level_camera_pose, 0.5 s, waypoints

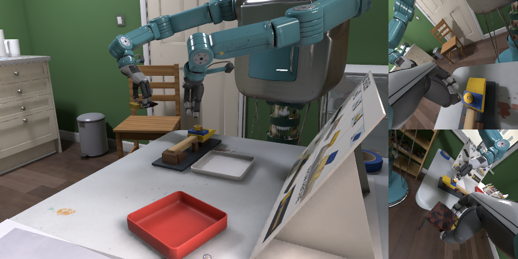R -197 246 1112, 0 100 0, 60 0 -80, 51, tips 15 12 124, 21 78 125, 4 78 124. L -5 243 948, 0 100 0, 32 0 -95, 13, tips 15 -33 124, 21 -61 125, 4 -61 125. Base. Camera 1098, -1 30 95, 100 2 0
R451562528500600500560500420051t500500500i500500500m500500500 L499561487500600500532500405013t500500500i500500500m500500500 B500500500

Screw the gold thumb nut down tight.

R451562528500600500561500420036t501520497i500489498m500491498 L499560487500600500533500406013t500501500
